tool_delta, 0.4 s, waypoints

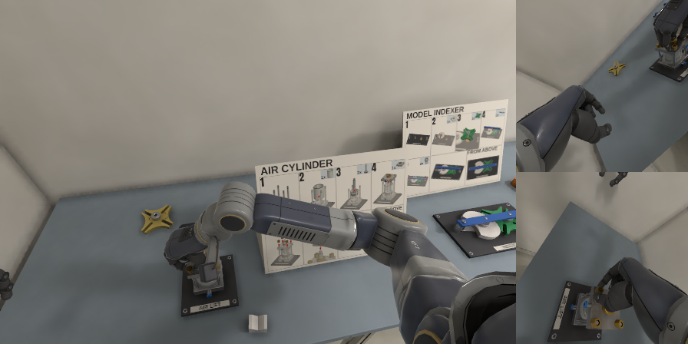R -152 544 278, 0 100 -1, -99 0 11, 0, tips 13 37 123, 16 58 124, 7 43 71, -10 40 63, -21 39 56. L -428 440 160, 0 100 1, -4 1 -100, 12, tips 15 -28 124, 15 -66 125, 7 -44 74, -10 -40 66, -21 -39 60. Base. Head -18 42. Camera 672, 0 67 74, 100 0 0

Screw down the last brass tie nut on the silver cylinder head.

R500500499500500594500t505522491i504479491m500500495r500500496l500500496 L500501500500500500499t500500500i500500500m500501500r500500500l501500499 B500500500 E501500
